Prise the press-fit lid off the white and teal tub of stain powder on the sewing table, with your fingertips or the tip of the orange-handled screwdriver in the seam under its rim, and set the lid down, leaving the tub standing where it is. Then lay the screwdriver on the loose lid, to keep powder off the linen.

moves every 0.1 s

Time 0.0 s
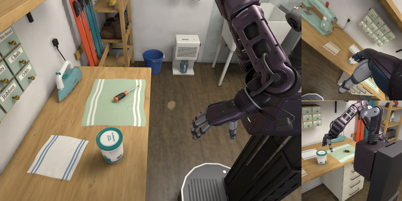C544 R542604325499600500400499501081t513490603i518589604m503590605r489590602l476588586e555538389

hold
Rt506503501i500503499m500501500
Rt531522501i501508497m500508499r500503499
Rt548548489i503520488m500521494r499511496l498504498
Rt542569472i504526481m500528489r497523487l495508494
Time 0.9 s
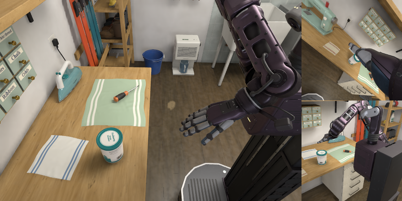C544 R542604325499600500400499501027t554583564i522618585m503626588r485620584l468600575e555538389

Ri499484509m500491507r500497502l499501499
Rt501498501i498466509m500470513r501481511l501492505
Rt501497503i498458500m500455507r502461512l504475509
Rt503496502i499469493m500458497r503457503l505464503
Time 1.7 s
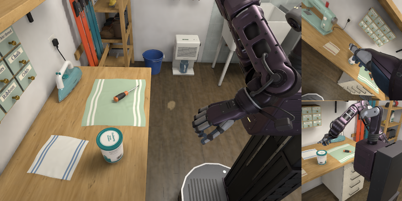C544 R542604325499600500400499501000t554581566i520568589m504572594r489567589l472560578e555538389

R494502502500498502500e502498503
R483506506499496504500e500498509
R470511512498494506500
R459516518498494507500
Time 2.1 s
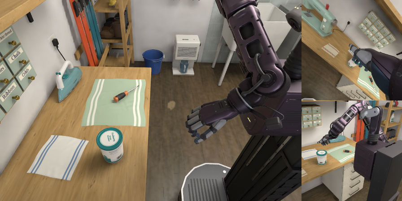C544 R536606327495600498400495497000t554581567i520568589m504571593r489566589l474558577e554538392

R453519520498493508500
R451521519499493508500
R452522518499493508500
R453522518498494508500e480518521
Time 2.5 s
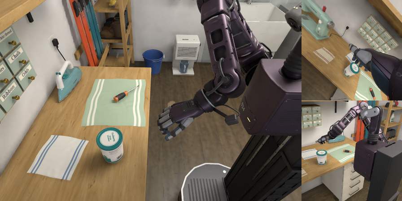C544 R516614334485599495402485487000t554581567i520568589m504571593r489566589l474558577e545544401

R454521518498494508500e482519521
R454521518498493508500e480524523
R454522518498493508500e473537530
R453523518498493508500e472546534
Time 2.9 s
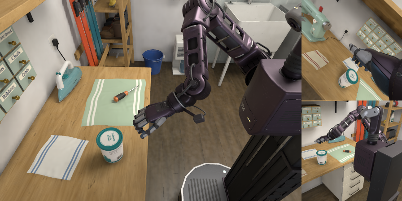C544 R500622340477597491405476480000t554581567i520568589m504571593r489566589l474558577e536554410

R453525518498494508500e475551534
R454526517498494508500e482546528
R455526516498494508500
R455526515498494508500
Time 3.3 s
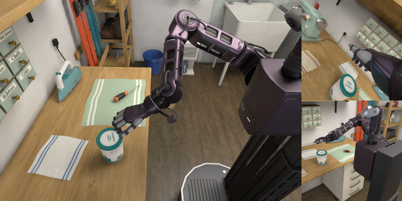C544 R479633347468594486411465471000t554581567i520568589m504571593r489566589l474558577e528572421

R456527515498494508500
R456530517498493508500e493539512
R457533517498493508500e494541509
R459536514498493508500e494547504
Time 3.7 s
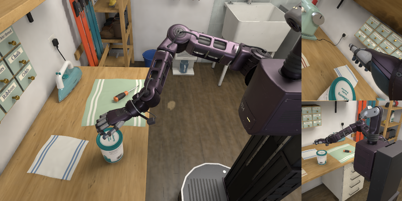C544 R461645353461590480418456464000t554581567i520568589m504571593r489566589l474558577e525587426

R464538511498494508500e496551503
R471537508498494508500
R480532505498495507500
R488526502
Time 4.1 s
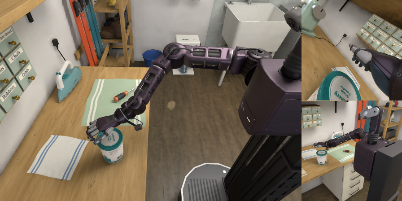C544 R450658356455586475425449459000t554581567i520568589m504571593r489566589l474558577e524606426

R494517500
R498508498
hold
hold
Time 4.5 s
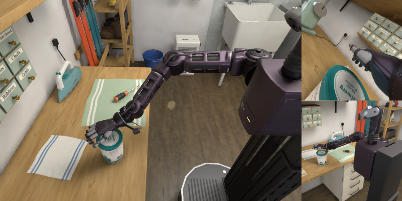C544 R447664357453585474427447458000t554581567i520568589m504571593r489566589l474558577e525612425

hold
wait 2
R501498498
hold
hold
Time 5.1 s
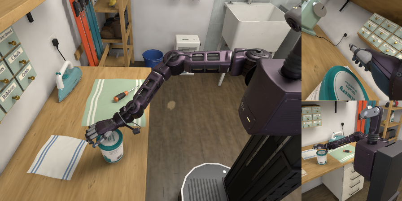C544 R447663356453584474427446459000t554581567i520568589m504571593r489566589l474558577e525612424

hold
R501506497499500498500
R500513495498500497500
R499517494498500496500
R499517495498500497500
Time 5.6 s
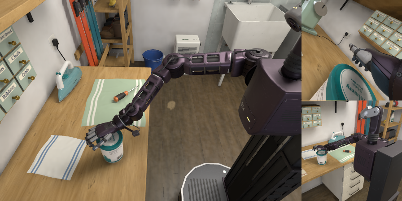C544 R447668355456586472425448459000t554581567i520568589m504571593r489566589l474558577e525615422

R500516496498500497500
R501515497498500497500
R502509499498500498500
R504503501
